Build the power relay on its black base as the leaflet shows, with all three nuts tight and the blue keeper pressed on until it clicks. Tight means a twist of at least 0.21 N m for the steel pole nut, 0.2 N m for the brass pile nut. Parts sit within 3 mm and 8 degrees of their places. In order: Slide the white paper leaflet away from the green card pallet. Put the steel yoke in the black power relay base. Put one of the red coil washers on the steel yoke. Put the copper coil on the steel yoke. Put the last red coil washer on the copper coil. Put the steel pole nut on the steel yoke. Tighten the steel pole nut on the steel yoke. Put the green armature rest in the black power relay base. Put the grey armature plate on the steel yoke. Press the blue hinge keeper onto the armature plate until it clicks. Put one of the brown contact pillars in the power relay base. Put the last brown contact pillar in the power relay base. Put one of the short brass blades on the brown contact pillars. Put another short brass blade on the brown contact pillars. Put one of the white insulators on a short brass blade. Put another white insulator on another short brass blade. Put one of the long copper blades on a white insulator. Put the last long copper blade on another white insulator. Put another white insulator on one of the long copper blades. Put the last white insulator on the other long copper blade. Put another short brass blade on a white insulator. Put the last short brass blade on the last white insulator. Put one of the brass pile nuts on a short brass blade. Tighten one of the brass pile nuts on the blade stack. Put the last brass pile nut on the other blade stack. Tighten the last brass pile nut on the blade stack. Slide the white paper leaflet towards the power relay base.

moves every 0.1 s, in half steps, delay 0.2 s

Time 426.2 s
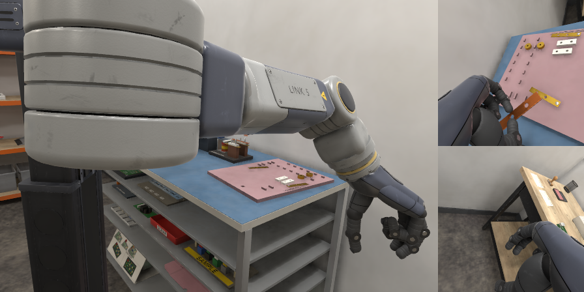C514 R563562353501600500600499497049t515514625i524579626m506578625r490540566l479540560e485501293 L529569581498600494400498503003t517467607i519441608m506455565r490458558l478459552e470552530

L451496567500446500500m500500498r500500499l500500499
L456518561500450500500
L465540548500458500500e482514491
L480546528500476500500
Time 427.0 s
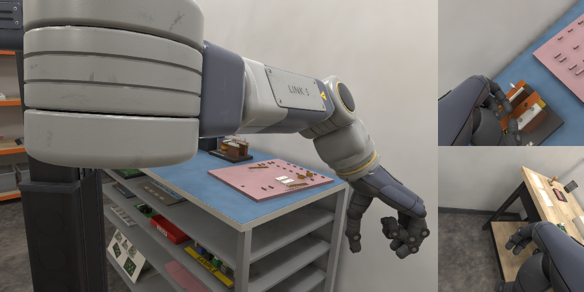C514 R563562353501600499600499497049t515514625i524579626m506578625r490540566l479540560e485501293 L517577600502600492412498453003t517467607i518441608m506455563r490457556l478459551e465554529

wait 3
L499498498
hold
hold
L501498502504494502500
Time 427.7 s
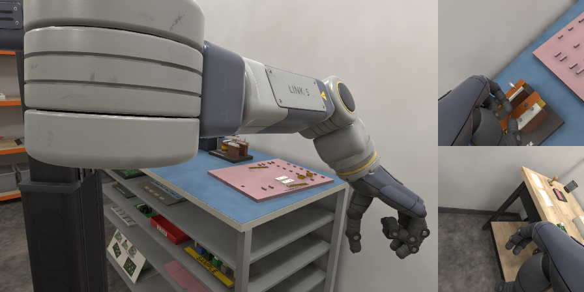C514 R563562353501600499600499497049t515514625i524579626m506578625r490540566l479540560e485501293 L517577600501600493412498453003t517467607i518441608m506455563r490457556l478459551e465555529

L502500503509490506500
L501500502512490507500
L501500502511490505500
L500502500507494503500
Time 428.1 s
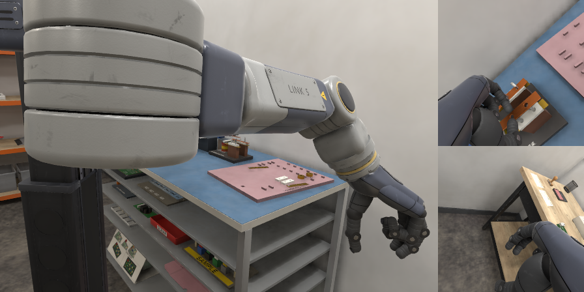C514 R563562353501600499600499497049t515514625i524579626m506578625r490540566l479540560e485501293 L518577601498600500415498447004t517467607i518441608m506455563r490457556l478459551e465556527

L500504500
hold
hold
hold
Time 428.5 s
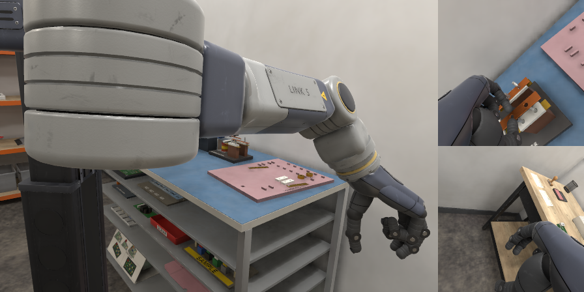C514 R563562353501600499600499497049t515514625i524579626m506578625r490540566l479540560e485501293 L518578601497600501416498445004t517467607i518441608m506455563r490457556l478459551e465558526

L498498497498500504500
L496500498494500509500
L497500499492502510500
L499502498
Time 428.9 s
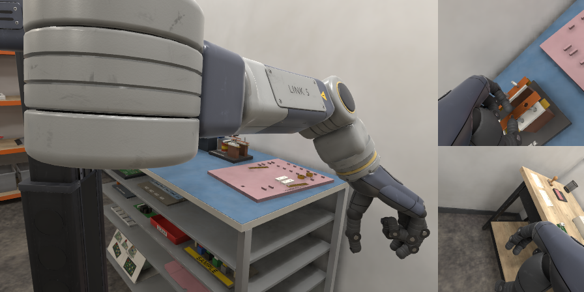C514 R563562353501600500600499497049t515514625i524579626m506578625r490540566l479540560e485501293 L518578601494600499416494445004t517467607i518441608m506455563r490457556l478459551e466556528

L499502498
L497504499
L497502499
L498502497
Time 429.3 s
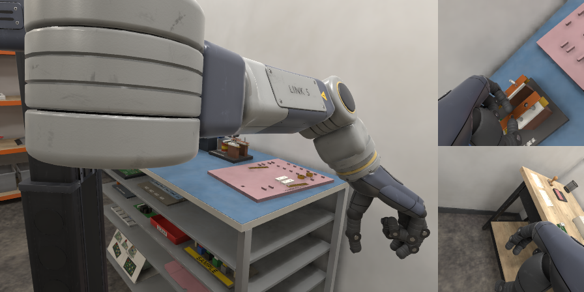C514 R563562353501600499600499497049t515514625i524579626m506578625r490540566l479540560e485501293 L518579601491600497416491446004t517467607i518441608m506455563r490457556l478459551e466555528

L498502497
hold
hold
hold
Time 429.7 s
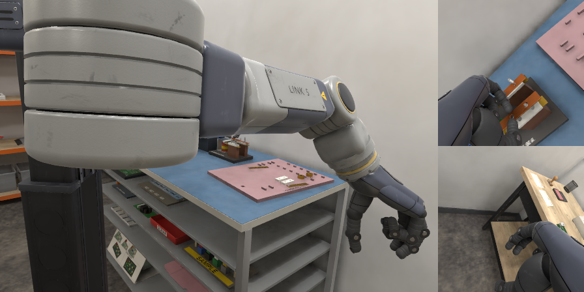C514 R563562353501600499600499497049t515514625i524579626m506578625r490540566l479540560e485501293 L518580601491600497416491446004t517467607i518441608m506455563r490457556l478459551e466556528

L499498498502498499500
L497500499504498495500
L497500499504500495500
L496502498502500496500
L498504497
L499506498502500499500
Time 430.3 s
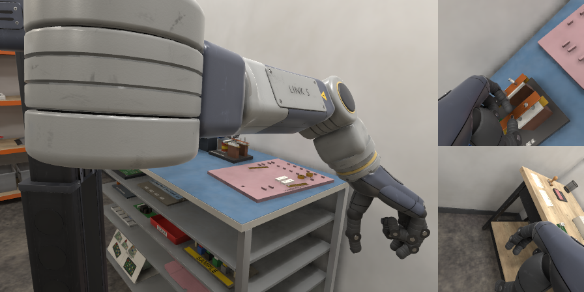C514 R563562353501600499600499497049t515514625i524579626m506578625r490540566l479540560e485501293 L518580601494600499416494446004t517467607i518441608m506455563r490457556l478459551e465557527

L500506500
L499506498
L499506498
L499506498
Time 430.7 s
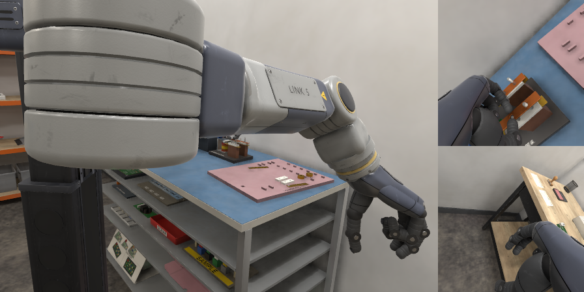C514 R563562353501600499600499497049t515514625i524579626m506578625r490540566l479540560e485501293 L518582601494600500416495445004t517467607i518441608m506455563r490457556l478459551e465558526

L497506499
L497506499
L497506499
L497506499t501491496i502511493r499499499
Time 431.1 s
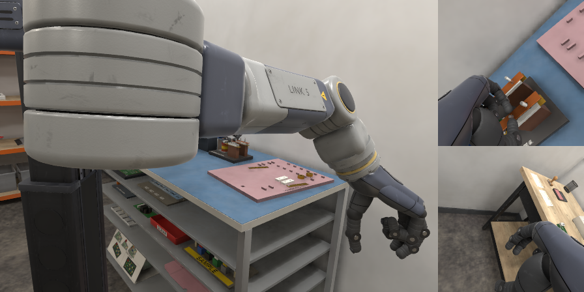C514 R563562353501600500600499497049t515514625i524579626m506578625r490540566l479540560e485501293 L518584601495600500416495445004t517467607i518441608m506455563r490457556l478459551e465559525

L499504498
L499504498
hold
hold
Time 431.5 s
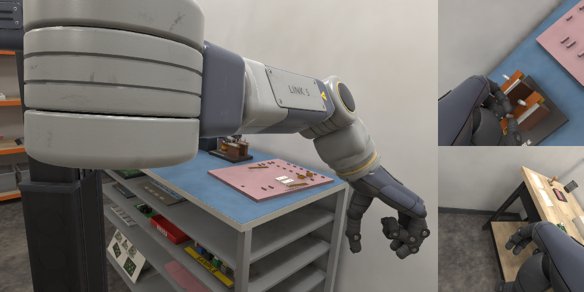C514 R563562353501600499600499497049t515514625i524579626m506578625r490540566l479540560e485501293 L518585601495600500416495445004t517467607i518441608m506455563r490457556l478459551e465559525

Lt500494497i501507496
Lt500498499i500502499
Lt500501500i500499500
Lt500502500i500498500
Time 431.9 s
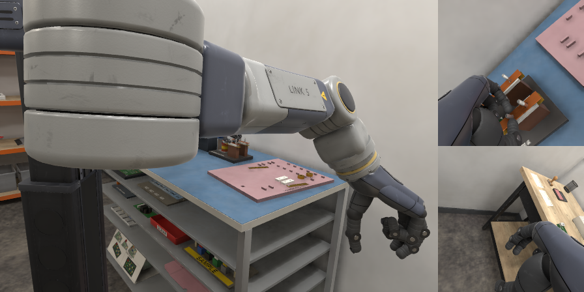C514 R563562353501600500600499497049t515514625i524579626m506578625r490540566l479540560e485501293 L518585601495600500416495445004t517467607i518441608m506455563r489457556l478459551e465559525

Lt500504501i499496500
Lt500505500i499495500
Lt500503500i499495500m500501505r500502504l501501504
Lt500501499m500502507r501503506l500501503
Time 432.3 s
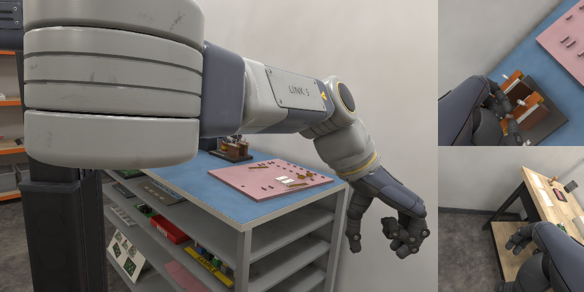C514 R563562353501600499600499497049t515514625i524579626m506578625r490540566l479540560e485501293 L518585601495600500416495445008t517470607i518439608m506455563r489456556l478459551e465559525

L499494498t500501499i500497500m500501509r500501504l501502506
L496472498m500500506r500501506
L498450494500496500500i500499500m500499505l501501504
L517442474500480500500r500501504
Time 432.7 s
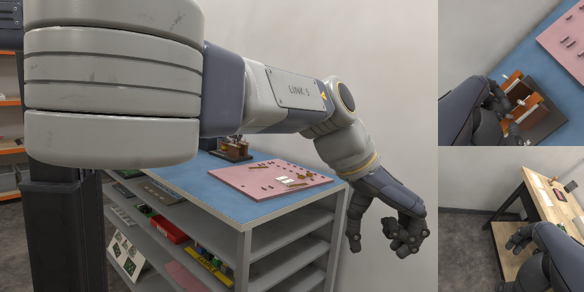C514 R563562353501600499600499497049t515514625i524579626m506578625r490540566l479540560e485501293 L518585601494600500416495445012t518472606i517434608m506457570r490459561l478460556e465559526

L538448448500460500500l500500502
L552474424499446498500r500500501e520534469
L561498411501438497500r500500501
L561512411502434499500
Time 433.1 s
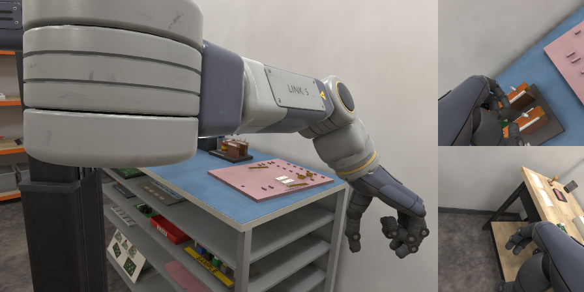C514 R563562353501600499600499497049t515514625i524579626m506578625r490540566l479540560e485501293 L523573594495600499430496429013t518473606i517433608m506456574r490460565l479461559e468562522

L557514416502432499500
L555514417501432497500
L555514417499432498500
L556518419500432500500
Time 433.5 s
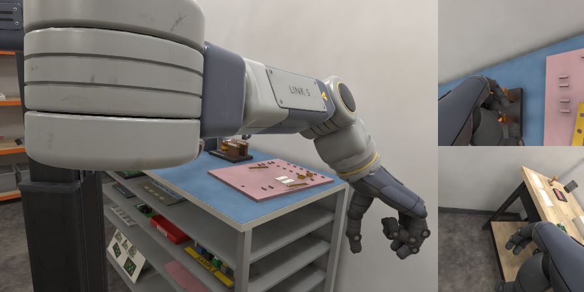C514 R563562353501600499600499497049t515514625i524579626m506578625r490540566l479540560e485501293 L538576572498600498479498402013t518473606i517433608m506456574r490460566l478461560e478569513

L552518424501436502500e567486484
L539512440501450502500e555484489
L528506459500464500500e542486491
L521506467499472498500
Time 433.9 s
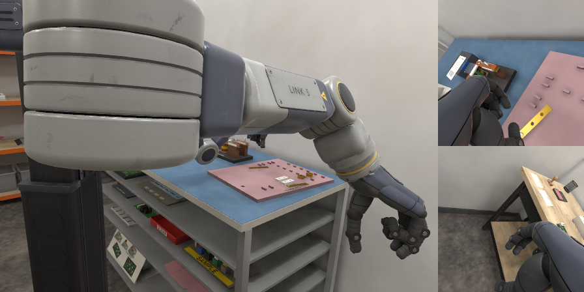C514 R563562352501600500600499497049t515514625i524579626m506578625r490540566l479540560e485501293 L549580556499600499525499403013t518473606i517433608m506456574r490460566l478461560e491567509

L520504469502474499500e544492473
L524504467502470499500e565500435
L532510454500464500500e584496403
L539516443500460500500e587482396
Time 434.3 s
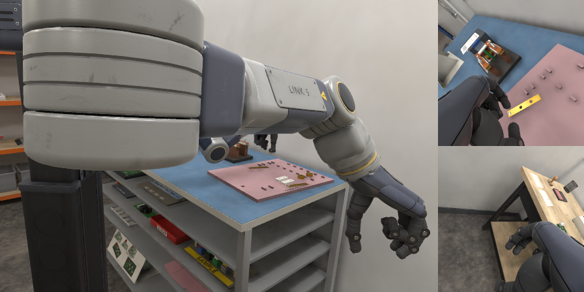C514 R563562353501600499600499497049t515514625i524579626m506578625r490540566l479540560e485501293 L554581550500600500544500410013t518473606i517433608m506456574r490460566l478461560e502566501

L542518438501456502500e580466408
L541524436501456502500e570456424
L538530438501460502500e555454442
L526532456500470500500e536464464
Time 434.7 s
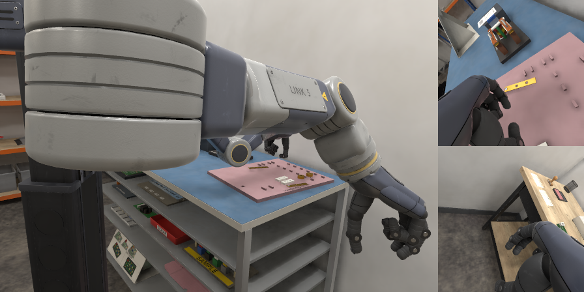C514 R563562352501600500600499497049t515514625i524579626m506578625r490540566l479540560e485501293 L563585537500600500570500429013t518473606i517433608m506456574r490460566l478461560e519560481

L513528477500482500500e519478485
L504516492500490500500
hold
hold
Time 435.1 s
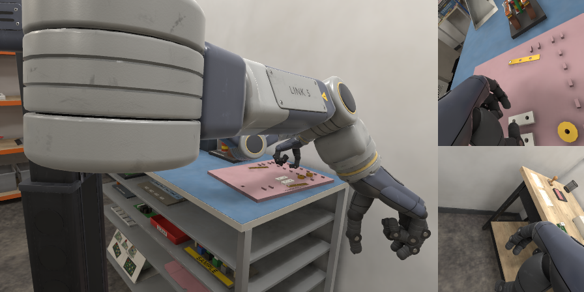C514 R563562352501600500600499497049t515514625i524579626m506578625r490540566l479540560e485501293 L568591528499600500583501444013t518473606i517433608m506456574r490460566l478461560e524554476

hold
L497500499
hold
L498500501
L497500502
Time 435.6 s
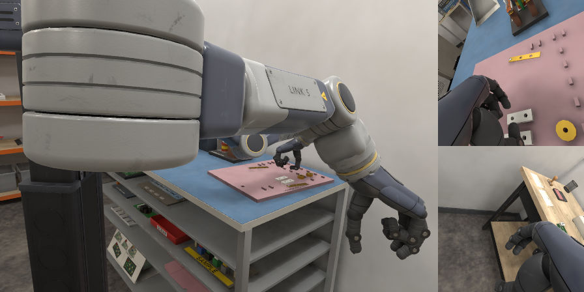C514 R563562352501600500600499497049t515514625i524579626m506578625r490540566l479540560e485501293 L568592528499600500583501445013t518473606i517433608m506456574r490460566l478461560e524554476

hold
hold
L498502501
L501514509
L502528518
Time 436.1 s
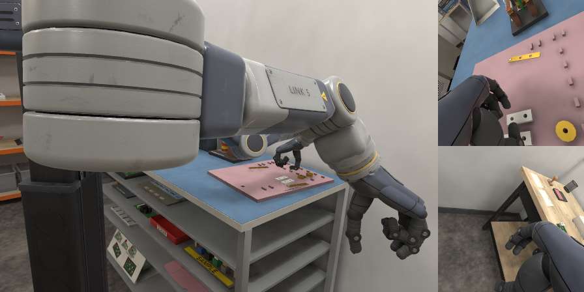C514 R563562352501600500600499497049t515514625i524579626m506578625r490540566l479540560e485501293 L568592529499600500583501445013t518473606i517433608m506456574r490460566l478461560e524554476

L501538519
L501542516
L499536510
L498524504
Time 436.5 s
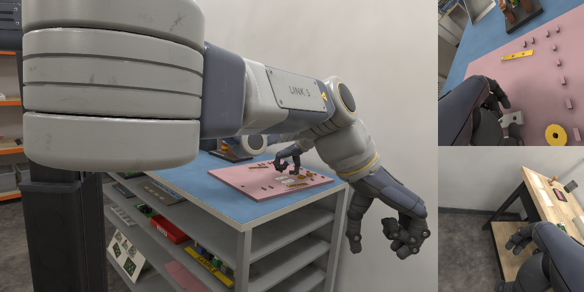C514 R563562352501600500600499497049t515514625i524579626m506578625r490540566l479540560e485501293 L569600532499600500583501445013t518473606i517433608m506456574r490460566l478461560e524554479

L497512499
hold
hold
hold
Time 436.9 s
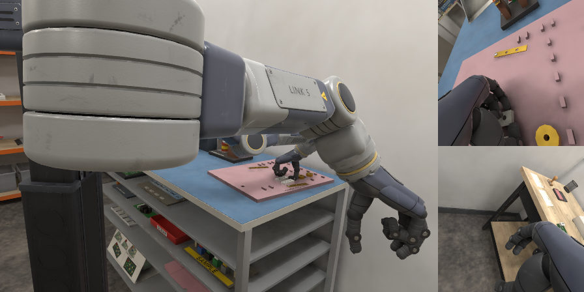C514 R563562352501600500600499497049t515514625i524579626m506578625r490540566l479540560e485501293 L569604533499600500583501445013t518473606i517434607m506456574r490460566l478461560e524554480

L498502501
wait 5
Lt500495500i500504500
hold
Li500504500
L497502499t500502500i500500501
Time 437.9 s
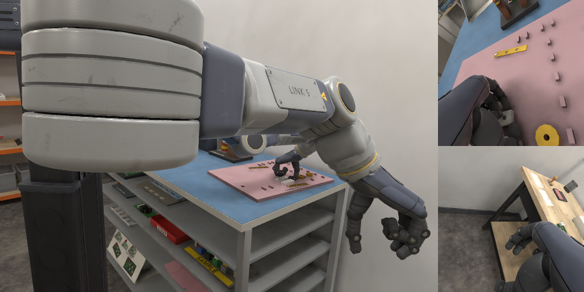C514 R563562352501600500600499497049t515514625i524579626m506578625r490540566l479540560e485501293 L569604533499600500583501445009t517470606i518436607m506456574r490460566l478461560e524554480

Lt500500499i500502499m500500499r500500499l501500499
Lt500497498i501504498m500500497r500500497l501500497
Lt501495498i501505498
Lm500500497r500500497
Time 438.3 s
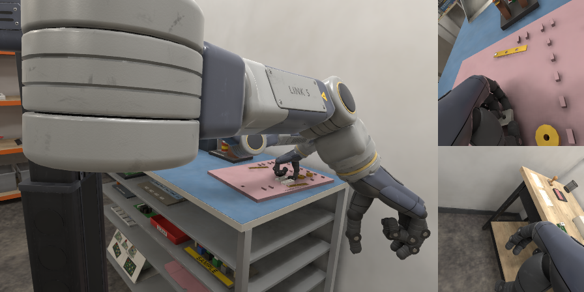C514 R563562352501600500600499497049t515514625i524579626m506578625r490540566l479540560e485501293 L569604533499600500583501445009t517470606i518437607m507456573r490460565l479461559e523554480

Lt501495499i501506499m500500497r500500497l501500497
L498498501t500495499m500500497
Lm500500497r500500497
L498496501t500494498i501506498m500500497r500499497l500500498
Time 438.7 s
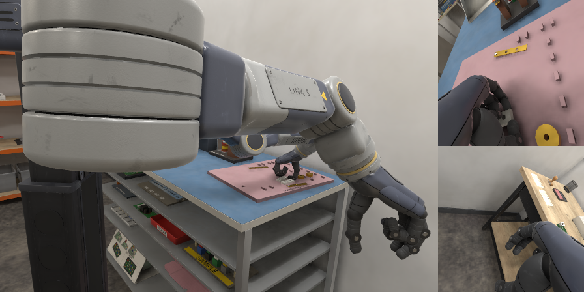C514 R563562352501600500600499497049t515514625i524579626m506578625r490540566l479540560e485501293 L569604533499600500583501445008t518469606i518437607m507456569r490460562l479461556e524554480

L498492501
L498488501i501507497m500500497r500499497l500499498
L497486499
L497488499
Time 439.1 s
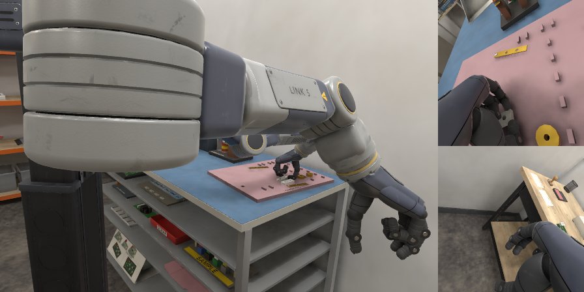C514 R563562352501600500600499497049t515514625i524579626m506578625r490540566l479540560e485501293 L569603533499600500583500445007t518469606i518437608m507456566r490459559l479461553e524554480

L496490501m500499498r500499499l500499499
L496492501
L497496499
Lr499499499l500499499
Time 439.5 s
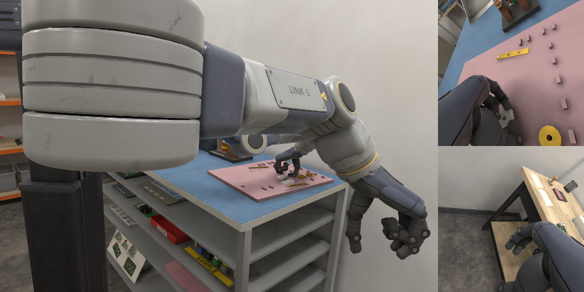C514 R563562352501600500600499497049t515514625i524579626m506578625r490540566l479540560e485501293 L569600533499600500583500445007t518469606i518438608m507456564r490458557l479459552e524554479

hold
hold
L494478506502506499500
L488458515502516499500
L480450535500528500500
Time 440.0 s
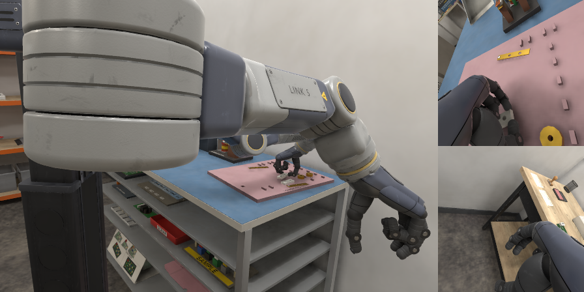C514 R563562352501600500600499497049t515514625i524579626m506578625r490540566l479540560e485501293 L569598533500600501582501443007t518469606i518438608m507455563r489457556l478458551e523554479

L469452554500538500500
L463458571500544500500
L463466578500548500500
L461472579500552500500
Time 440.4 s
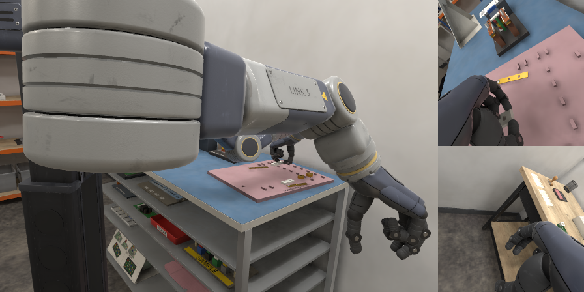C514 R563562352501600500600499497049t515514625i524579626m506578625r490540566l479540560e485501293 L563588544500600500564500423007t518469606i518438608m507455563r489457556l478458551e518560481

L462474576500554500500
L464474575500552500500
L466476571500552500500
L464478572502552499500
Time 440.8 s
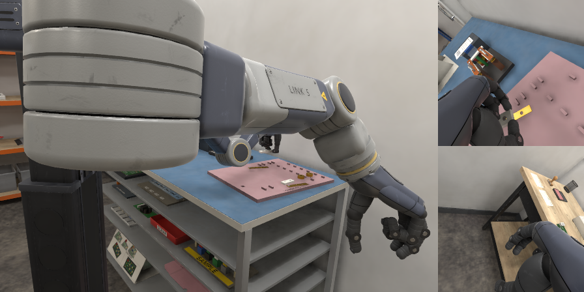C514 R563562352501600500600499497049t515514625i524579626m506578625r490540566l479540560e485501293 L555581564500600500524500403007t518469606i518438608m507455563r489457556l478458551e511565488

L461478572502552499500
L460478573500552500500
L459478576500552500500
L457480579502552499500
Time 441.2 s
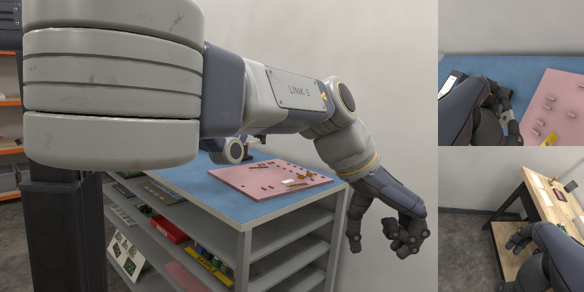C514 R563562353501600500600499497049t515514625i524579626m506578625r490540566l479540560e485501293 L548577578500600500489500401007t518469606i518438608m507455563r489457556l478458551e507565496

L457482579502548499500
L459488576500540500500
L464498568500532500500
L474512547502520499500
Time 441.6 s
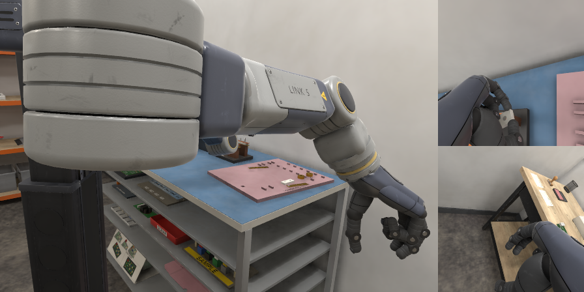C514 R563562353501600500600499497049t515514625i524579626m506578625r490540566l479540560e485501293 L538574598500600500452500412007t518469606i518438608m507455563r489457556l478458551e503559510

L483520526
L494514509
L498502501500500500500
hold
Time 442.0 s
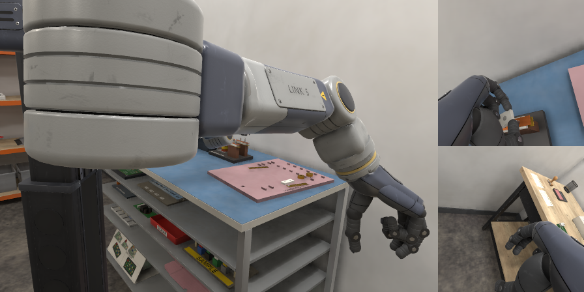C514 R563562353501600500600499497049t515514625i524579626m506578625r490540566l479540560e485501293 L536577604500600500447500415007t518469606i518438608m507455563r489457556l478458551e500556515

L498498497
L498500497502502499500t499495498i501508496
L499500498504510499500
L496500498506518501500
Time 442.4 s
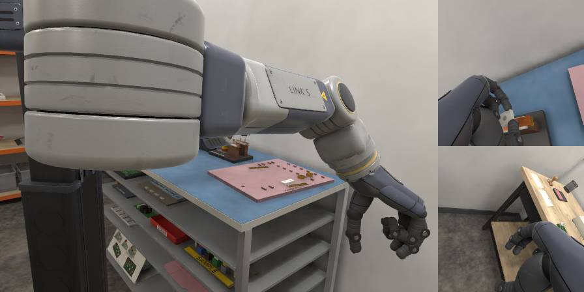C514 R563562353501600500600499497049t515514625i524579626m506578625r490540566l479540560e485501293 L536577603500600500446500416007t518469606i518438608m507455563r489457556l478458551e500556515

L496500498506520501500
L496500498507520500500
L496500498507522500500
L497500499506520498500
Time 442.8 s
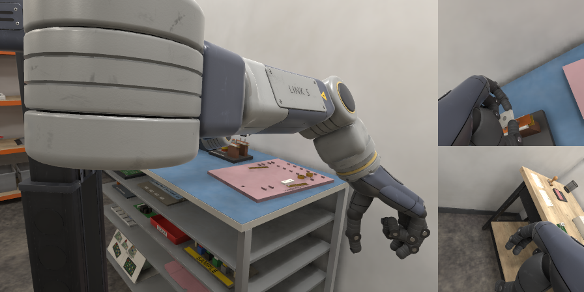C514 R563562353501600499600499497049t515514625i524579626m506578625r490540566l479540560e485501293 L535577603500600505435504424007t518469606i518438608m507455563r489457556l478458551e499558515

L497502499503512498500
L496504498502504499500
hold
hold
